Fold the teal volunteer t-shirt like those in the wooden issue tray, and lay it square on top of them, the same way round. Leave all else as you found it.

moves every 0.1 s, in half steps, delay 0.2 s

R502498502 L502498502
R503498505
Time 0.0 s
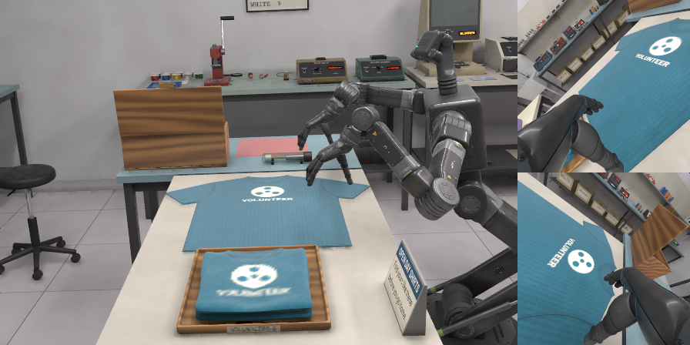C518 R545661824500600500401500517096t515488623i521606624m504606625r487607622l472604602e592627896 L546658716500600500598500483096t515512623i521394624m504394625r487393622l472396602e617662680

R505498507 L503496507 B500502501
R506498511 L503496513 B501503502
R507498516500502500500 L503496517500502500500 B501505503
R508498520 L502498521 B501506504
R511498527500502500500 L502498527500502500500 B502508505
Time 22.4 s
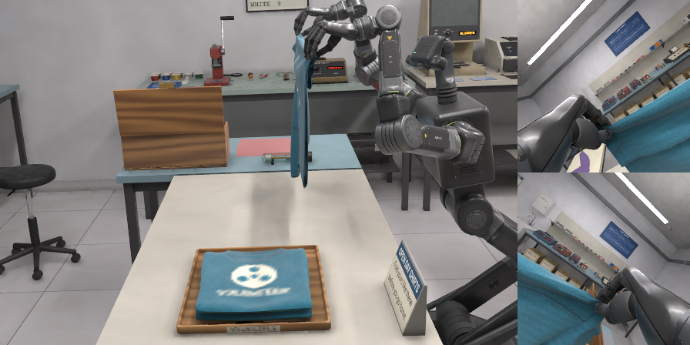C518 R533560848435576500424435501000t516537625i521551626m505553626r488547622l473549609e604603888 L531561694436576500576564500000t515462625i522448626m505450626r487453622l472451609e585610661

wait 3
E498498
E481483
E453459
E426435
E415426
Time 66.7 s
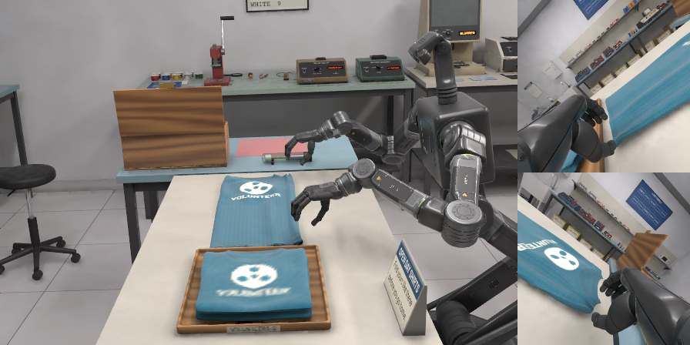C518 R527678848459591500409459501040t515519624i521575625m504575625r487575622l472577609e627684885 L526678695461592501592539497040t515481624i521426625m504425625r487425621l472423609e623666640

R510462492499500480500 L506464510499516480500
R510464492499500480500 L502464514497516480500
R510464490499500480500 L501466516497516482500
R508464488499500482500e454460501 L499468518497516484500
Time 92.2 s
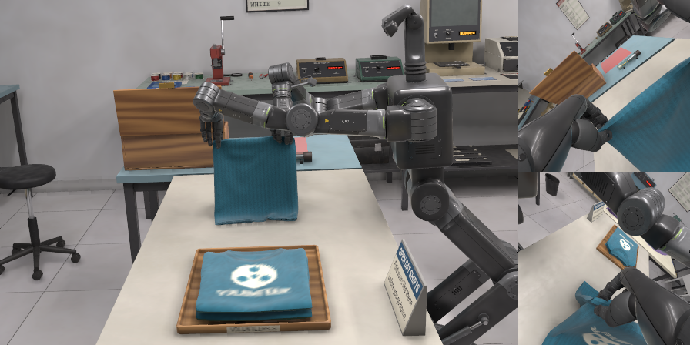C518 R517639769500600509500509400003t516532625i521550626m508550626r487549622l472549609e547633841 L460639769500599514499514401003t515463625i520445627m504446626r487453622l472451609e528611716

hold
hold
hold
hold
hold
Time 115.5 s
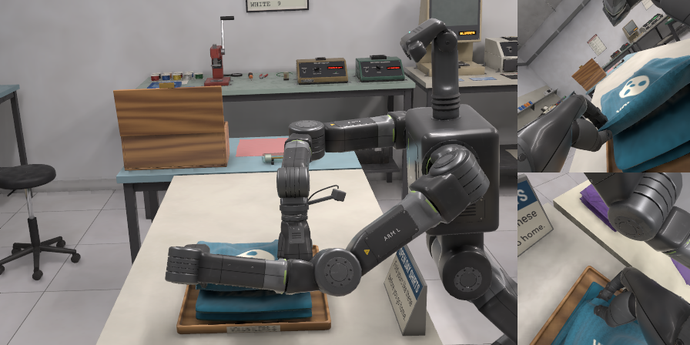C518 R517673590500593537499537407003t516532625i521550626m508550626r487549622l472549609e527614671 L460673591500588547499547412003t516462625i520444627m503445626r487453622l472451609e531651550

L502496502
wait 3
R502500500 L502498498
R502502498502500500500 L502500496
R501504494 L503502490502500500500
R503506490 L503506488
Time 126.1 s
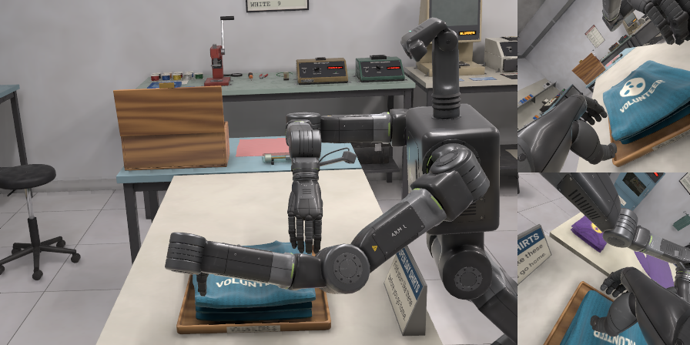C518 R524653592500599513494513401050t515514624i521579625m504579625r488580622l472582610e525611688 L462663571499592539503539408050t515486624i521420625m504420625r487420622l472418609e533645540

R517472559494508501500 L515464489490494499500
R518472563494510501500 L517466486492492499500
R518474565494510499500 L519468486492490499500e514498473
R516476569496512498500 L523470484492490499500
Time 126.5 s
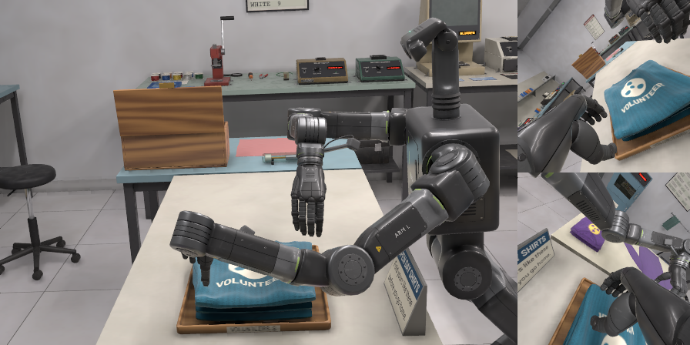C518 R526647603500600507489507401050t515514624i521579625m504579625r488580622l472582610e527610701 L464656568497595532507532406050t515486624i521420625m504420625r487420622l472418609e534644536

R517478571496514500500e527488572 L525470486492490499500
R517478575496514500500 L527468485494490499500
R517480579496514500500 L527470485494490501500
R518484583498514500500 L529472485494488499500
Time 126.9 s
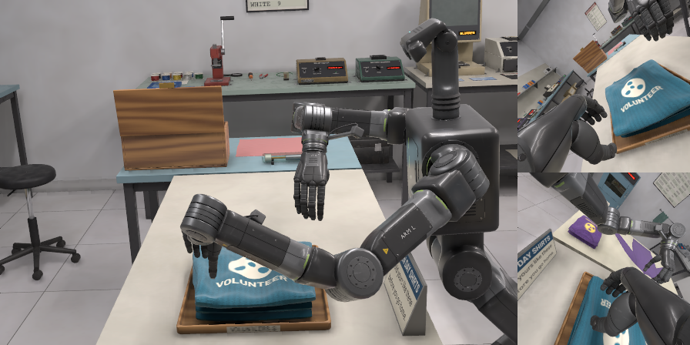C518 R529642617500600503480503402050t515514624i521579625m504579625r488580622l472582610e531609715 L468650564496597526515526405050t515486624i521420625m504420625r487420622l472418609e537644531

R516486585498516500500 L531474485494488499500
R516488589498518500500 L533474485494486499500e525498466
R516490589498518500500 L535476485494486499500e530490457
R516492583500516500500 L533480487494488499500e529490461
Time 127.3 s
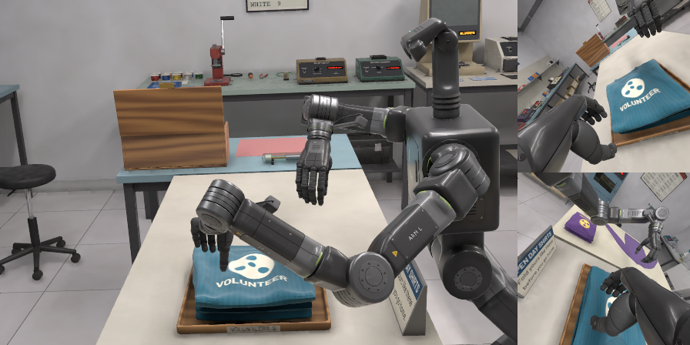C518 R532639634500600500470500405050t515514624i521579625m504579625r488580622l472582610e539608731 L473645561495598522523522405050t515486624i521420625m504420625r487420622l472418609e541644526

R513494571500514500500 L527482489496490498500
R509498555502510500500 L522488494498492498500
R506498540502508500500 L514490495498494498500
R504498522 L508494497
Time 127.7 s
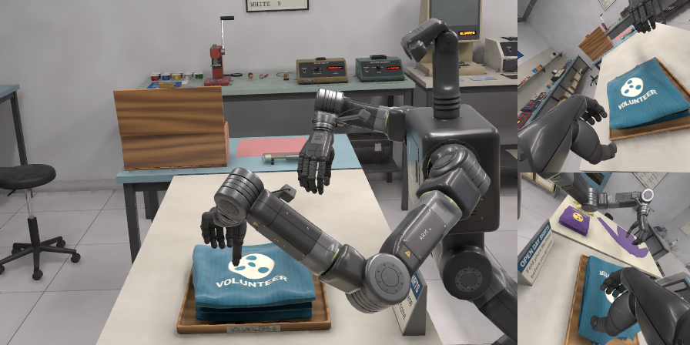C518 R534638649500600500459499409050t515514624i521579625m504579625r488580622l472582610e551609746 L479641558494598517531518407050t515486624i521420625m504420625r487420622l472418609e547643519

L504496498
hold
hold
hold
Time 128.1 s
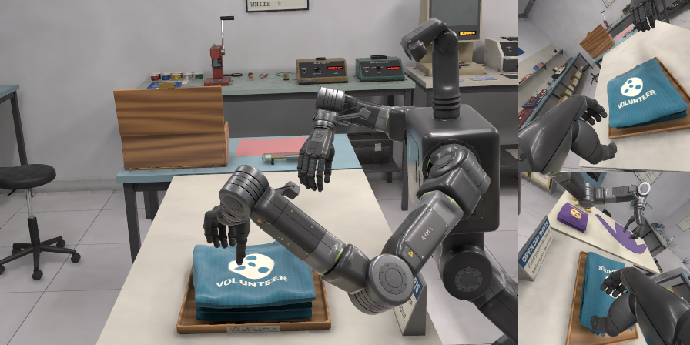C518 R535638653500600500457500410050t515514624i521579625m504579625r488580622l472582610e556610750 L480641558495598517533517407050t515486624i521420625m504420625r487420622l472418609e548643518

R502502500500496500500
R502508500500492500500
R504516500498486500500
R504522502498482500500
R506528499500476500500
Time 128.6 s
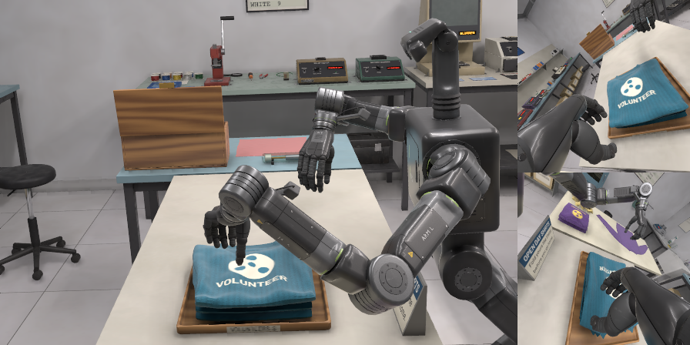C518 R535638653500600500458500409050t515514624i521579625m504579625r488580622l472582610e556610750 L480641558495598517533517407050t515486624i521420625m504420625r487420622l472418609e548643518

R506534499500472500500
R504538498500470500500
R504538500500472500500
R506538497500472500500e498520498
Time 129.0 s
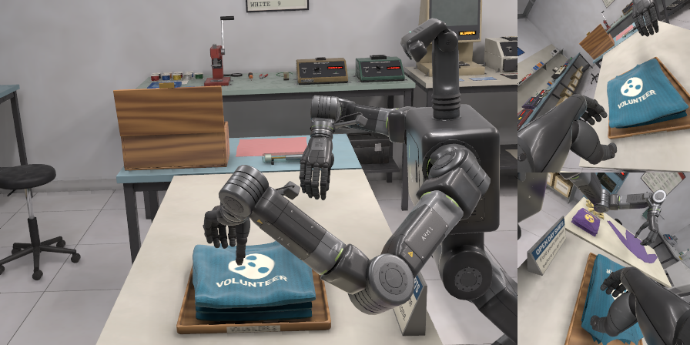C518 R535644652500600500474500403050t515514624i521579625m504579625r488580622l472582610e556615750 L480641558495598517533517407050t515486624i521420625m504420625r487420622l472418609e548643518

R506538499500472500500
R504540498500472500500
R504540498500472500500
R504540498500474500500
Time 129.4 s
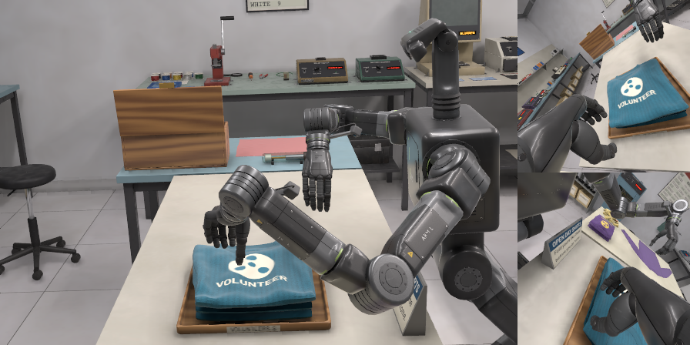C518 R536652652500600500493500400050t515514624i521579625m504579625r488580622l472582610e556619749 L480641558494598517533517407050t515486624i521420625m504420625r487420622l472418609e548643518

R504540500500474500500
R504540498500472500500
R504540498500472500500
R504540496500472502500
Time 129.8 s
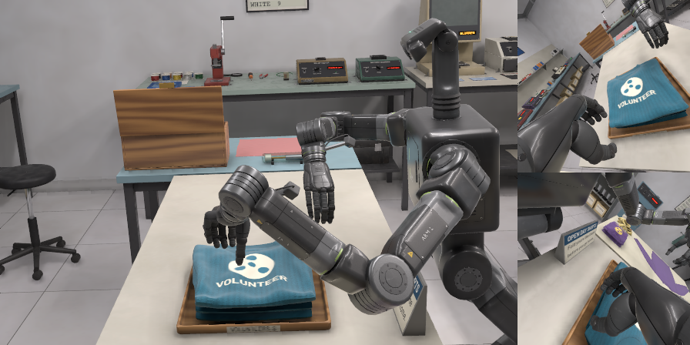C518 R536660651500600500509500400050t515514624i521579625m504579625r488580622l472582610e554624747 L480641558495598517533517407050t515486624i521420625m504420625r487420622l472418609e548643518

R504540496498474502500
R504542498500474500500
R504544498500478500500
R504548500500482500500e493516487
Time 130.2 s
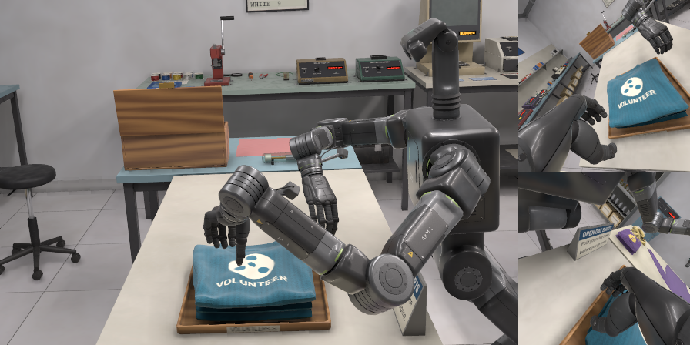C518 R536668650500600500528500404050t515514624i521579625m504579625r488580622l472582610e552630744 L480641558495598517533517407050t515486624i521420625m504420625r487420622l472418609e548643518

R502550500500486500500e497518490
R500546502500490500500
R500542502500492500500
R498532502
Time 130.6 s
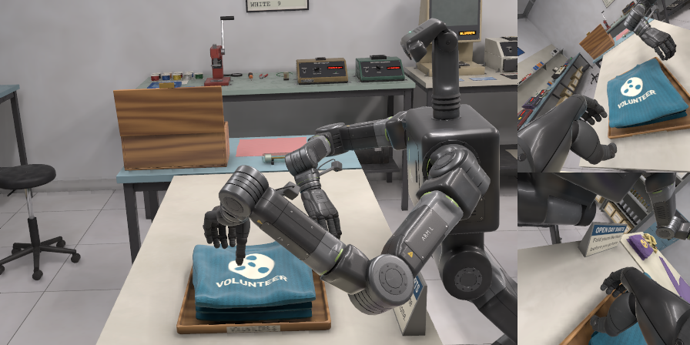C518 R536679650500600500543500410050t515514624i521579625m504579625r488580622l472582610e551634742 L480641557495598517533517407050t515486624i521420625m504420625r487420622l472418609e548643518

R500524500
R502512500
R502504502
hold
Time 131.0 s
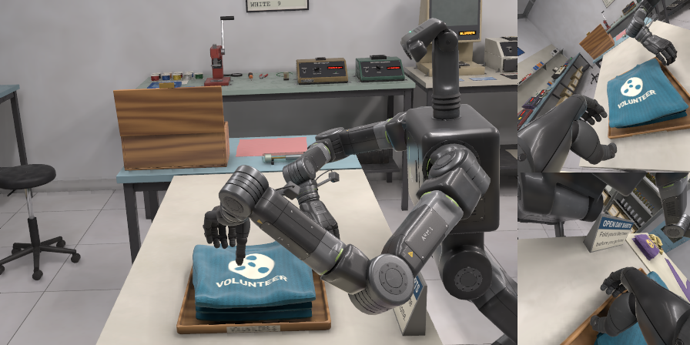C518 R536686650500600500546500411050t515514624i521579625m504579625r488580622l472582610e551637740 L480641557495598517533517407050t515486624i521420625m504420625r487420622l472418609e549643518

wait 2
R500498500
R496498500
R494498501
R492498503
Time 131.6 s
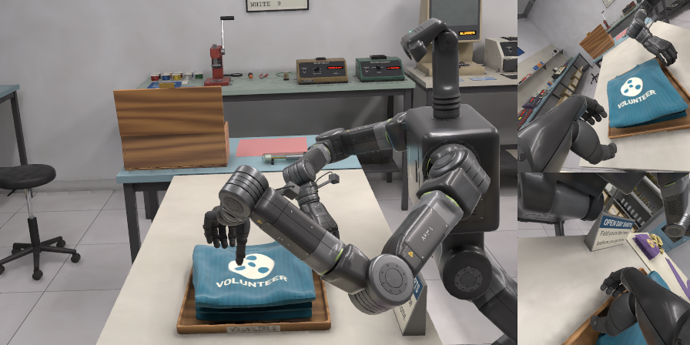C518 R536687650500600500546500411050t515514624i521579625m504579625r488580622l472582610e552638740 L480641557495598517533517407050t515486624i521420625m504420625r487420622l472418609e549643518

R490498503
R488496501
R486496501
R484498501
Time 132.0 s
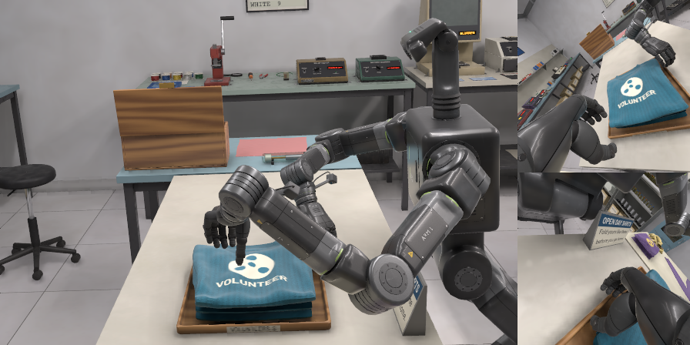C518 R534687650500600500546500411050t515514624i521579625m504579625r488580622l472582610e551638740 L480641557495598517533517407050t515486624i521420625m504420625r487420622l472418609e548643518

R484498501
R486498501
R488498501
R490498503
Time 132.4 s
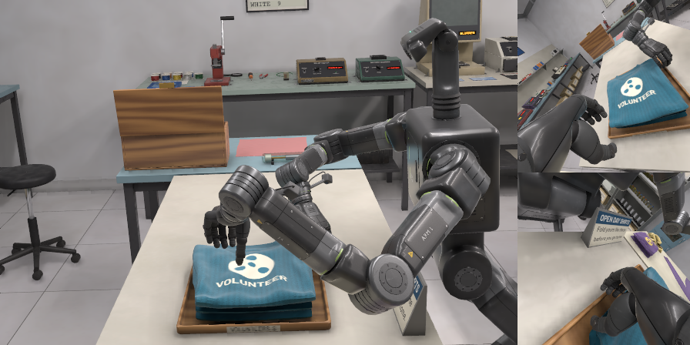C518 R531686650500600500546500411050t515514624i521579625m504579625r488580622l472582610e550637739 L480641557495598517533517407050t515486624i521420625m504420625r487420622l472418609e548643518

R492498503
R496498502
hold
Rt498499500
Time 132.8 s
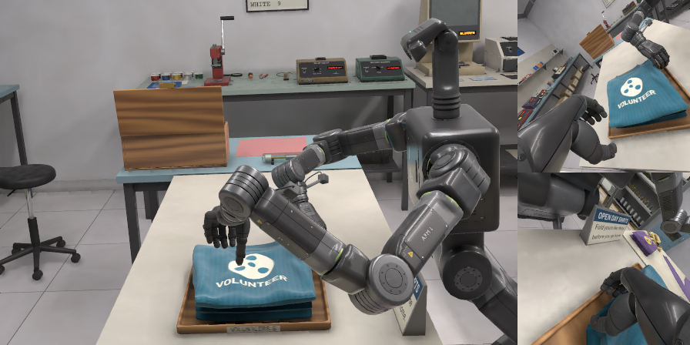C518 R528686650500600500546500411049t516515624i521579625m504579625r488580622l472582610e549637738 L480641557495598517533517407050t515486624i521420625m504420625r487420622l472418609e549643518

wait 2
R510498501t497493500i500505500m500505500r500505500l500505500 Lt500506500i500495500m500495500r500494500l500494500
R522496502t497485500i500511500m500511500r500510500l501508499 Lt500511500i500489500m500489500r500489500l500489499
R532494503t498479499i500516500m500516500r500515500l501511497 Lt500516500i500484500m500484500r500484500l500486497
R537490505t500482499i500517500m500518500r500517500l500512496 Lt500517500i500483500m500482500r500484500l500486495
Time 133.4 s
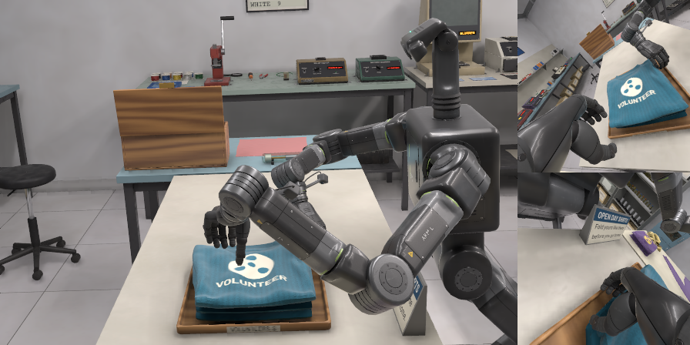C518 R528686650500600500546500411049t516515624i521579625m504579625r488580622l472582610e549637738 L480641557495598517533517407051t515486624i521420625m504420625r487420622l472418609e548643518

R533480507t501485498i500514499m500517500r500517500l500512495 Lt500517499i500484499m500483500r500487500l500488494
R527466510500504500500t502492499l499509496
R521454512500508500500i500505499l499506497e512474525 Lr500493500
R518446516500512500500e512466525
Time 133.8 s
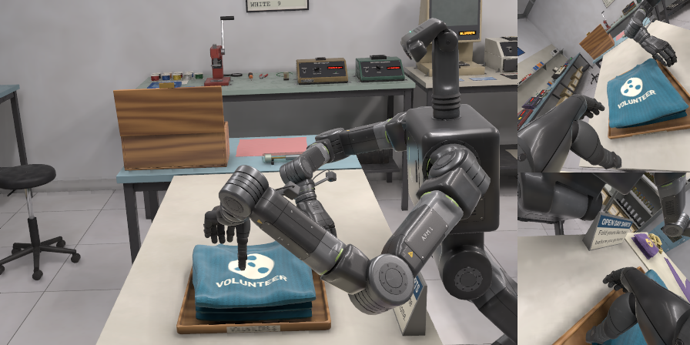C518 R535684651500600500546500411094t514491624i521600626m504601625r488601622l472598606e552637741 L480641558495598517533517407094t515507624i521398625m504399626r487400622l472400605e549643518

R512444521500512500500l500502499
R508446523500512500500
R504452524500512500500
R504458524500512500500
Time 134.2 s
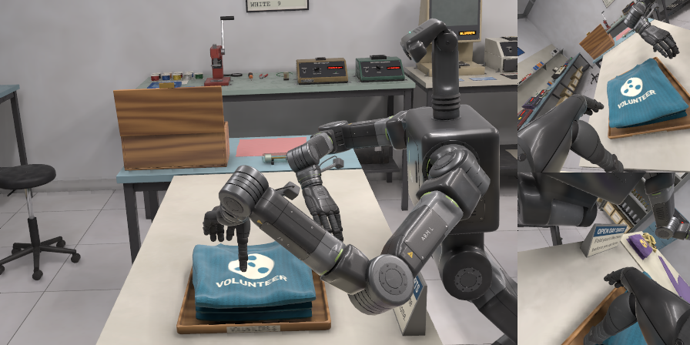C518 R537676653500600500541500409096t515487623i521605624m504606625r488606622l472604603e554631745 L480641557495598517533517407096t515512623i521396625m504394625r487393622l472396602e548643518

R503462528500510500500
R503462530500510500500
R501462532500512500500
R503464532500512500500
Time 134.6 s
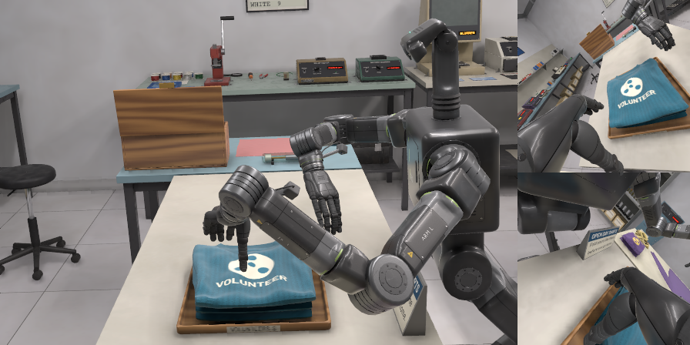C518 R538666658500600500532500405096t515488623i521605624m504606625r488606622l472604602e558627750 L480641558495598517533517407096t515512623i521396625m504394625r487393622l472396602e548643518

R503464534500512500500
R503466536500510500500
R502466540500512500500
R500468542500512500500
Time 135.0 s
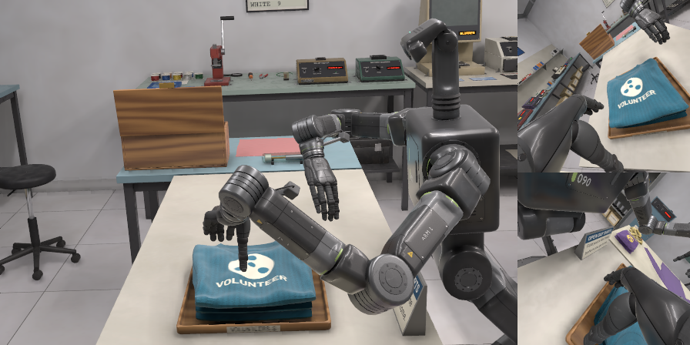C518 R538659664500600500525500403096t515488623i521605624m504606625r488606622l472604602e564623755 L480641558495598517533517407096t515512623i521396625m504394625r487393622l472396602e548643518

R500468544500512500500
R500470544500512500500
R500472546500512498500
R498474548500512500500
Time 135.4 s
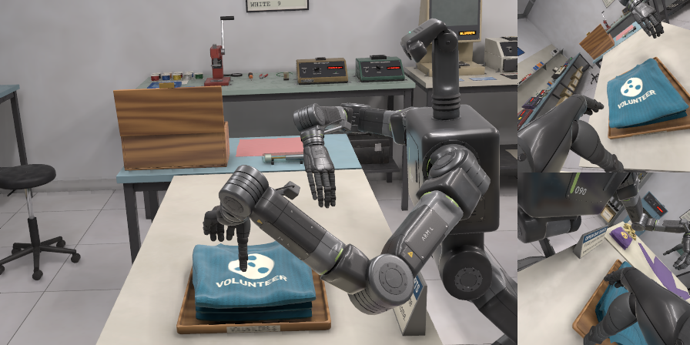C518 R538653672499600500517500401096t515488623i521605624m504606625r488606622l472604602e571620759 L480641558495598517533517407096t515512623i521396625m504394625r487393622l472396602e548643518

R497474553500512500500
R497476555500514500500
R497478556500514500500
R497480555500512500500
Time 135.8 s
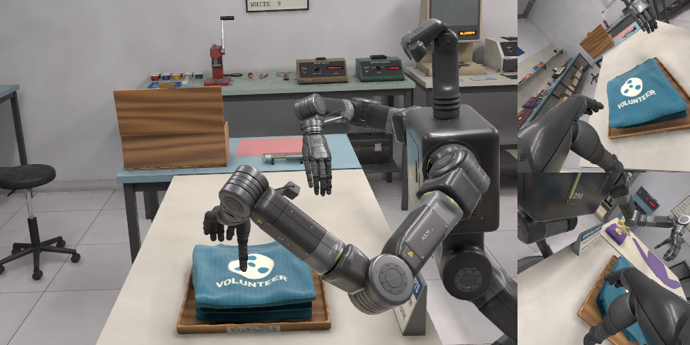C518 R537648682500600500509500400096t515488623i521605624m504606625r488606622l472604602e580617763 L480641558495598517533517407096t515512623i521396625m504394625r487393622l472396602e548643518

R497484551502510500500
R496488543502510500500
R495492533500508500500
R498494524500506500500
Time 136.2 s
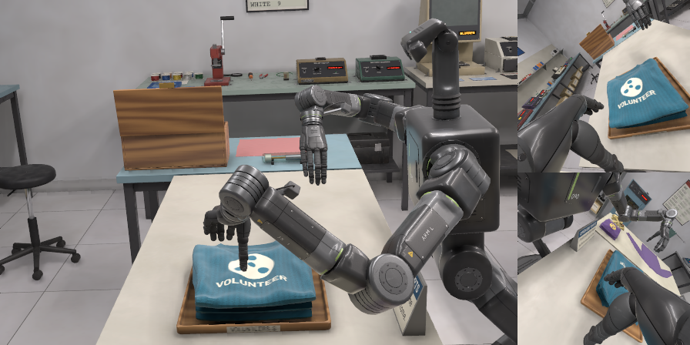C518 R536644693500600500500500400096t515488623i521605624m504606625r488606622l472604602e588615766 L480640558494598517533517407096t515512623i521396625m504394625r487393622l472396602e548643518

R499496514
hold
hold
hold
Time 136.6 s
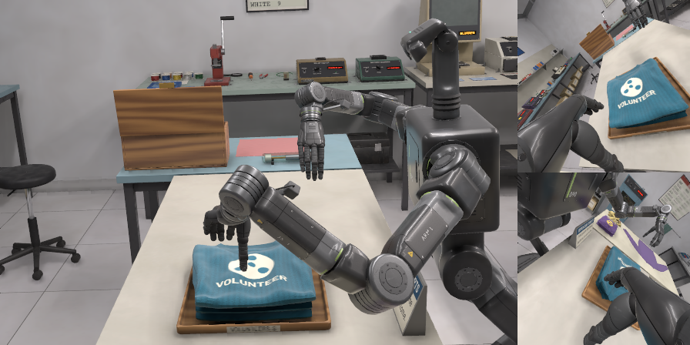C518 R535643698500600500496500400096t515488623i521605624m504606625r488606622l472604602e592615766 L480640558494598516533517407096t515512623i521396625m504394625r487393622l472396602e548643518

hold
hold
R500500498 L500498498
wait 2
L502500500
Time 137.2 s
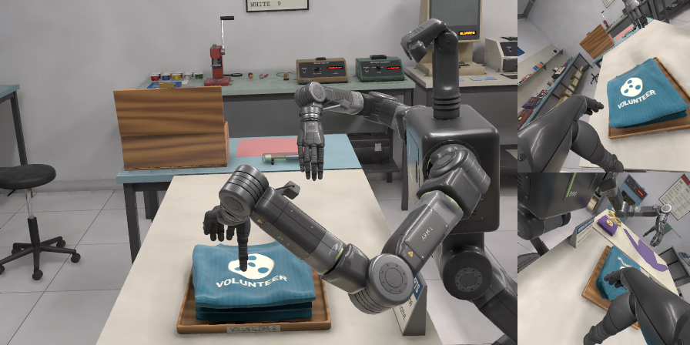C518 R535643698500600500496500400096t515488623i521605624m504606625r488606622l472604602e592615766 L480640557494598516533517407096t515512623i521396625m504394625r487393622l472396602e548643518

R502498500
hold
hold
hold
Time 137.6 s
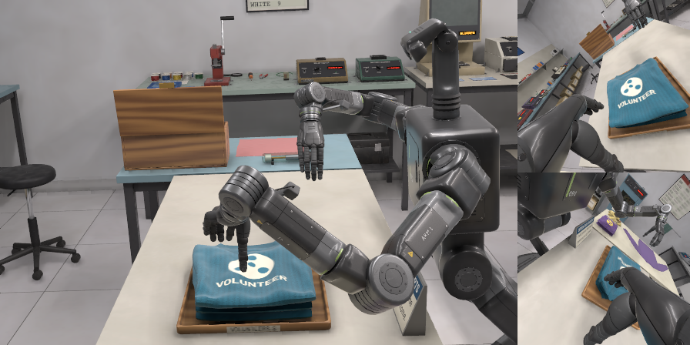C518 R535643698500600500496500400096t515488623i521605624m504606625r488606622l472604602e592615766 L480641557495598516533517407096t515512623i521396625m504394625r487393622l472396602e548643518

hold
hold
hold
hold
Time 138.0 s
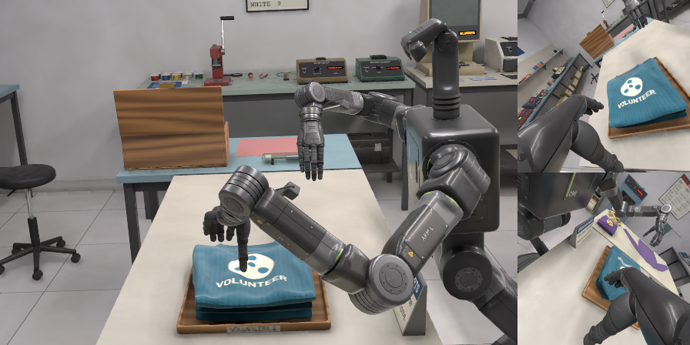C518 R535643698500600500496500400096t515488623i521605624m504606625r488606622l472604602e592615766 L480641557494598516533517407096t515512623i521396625m504394625r487393622l472396602e548643518

hold
hold
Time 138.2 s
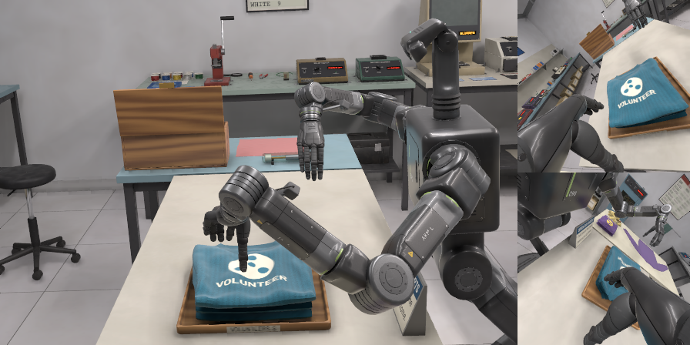C518 R535643698500600500496500400096t515488623i521605624m504606625r488606622l472604602e592615766 L480641557494598516533517407096t515512623i521396625m504394625r487393622l472396602e548643518

hold
hold
hold
hold
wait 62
done
